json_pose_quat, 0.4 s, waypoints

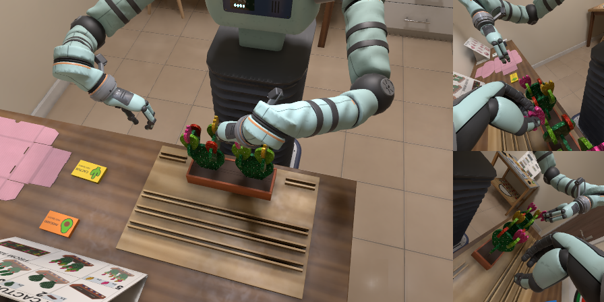R 457 -200 292, 0 0 -100, -1 100 0, 21, tips 12 23 104, 18 56 105, 3 56 105. L 446 38 289, -41 7 -91, -7 99 11, 4, tips 13 -31 104, 17 -48 105, 3 -48 105. Base. Camera 899 179 934, -53 -20 -83, -27 96 -6
{"right": {"position": [0.457, -0.200, 0.292], "rotation": [0.001, 0.004, -1.000, -0.001], "gripper": 0.021, "thumb": [0.012, 0.023, 0.104], "index": [0.018, 0.056, 0.105], "middle": [0.003, 0.056, 0.105]}, "left": {"position": [0.446, 0.038, 0.289], "rotation": [0.210, 0.047, -0.975, -0.048], "gripper": 0.004, "thumb": [0.013, -0.031, 0.104], "index": [0.017, -0.048, 0.105], "middle": [0.003, -0.048, 0.105]}, "base": [0.000, 0.000, 0.000]}

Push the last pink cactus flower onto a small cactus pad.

{"right": {"position": [0.458, -0.202, 0.288], "rotation": [0.001, 0.004, -1.000, 0.001], "gripper": 0.020, "thumb": [0.012, 0.022, 0.104]}, "left": {"position": [0.428, 0.041, 0.277], "rotation": [0.208, 0.000, -0.977, -0.049], "gripper": 0.001, "thumb": [0.013, -0.034, 0.103], "index": [0.017, -0.047, 0.104], "middle": [0.003, -0.046, 0.105]}, "base": [0.001, 0.000, 0.001]}
